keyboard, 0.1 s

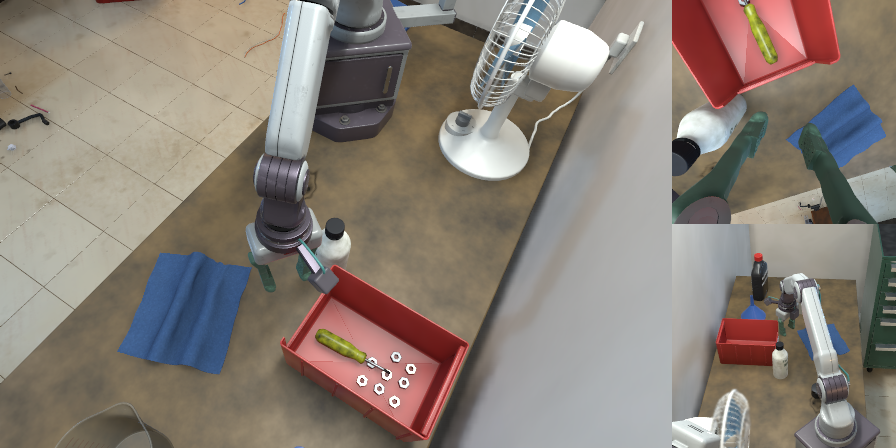R -35 566 248, -1 100 -6, -92 -3 -38, 37. Camera 723, 6 86 51, 100 -7 0

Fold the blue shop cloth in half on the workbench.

> a19 f8 w12 e7 x9
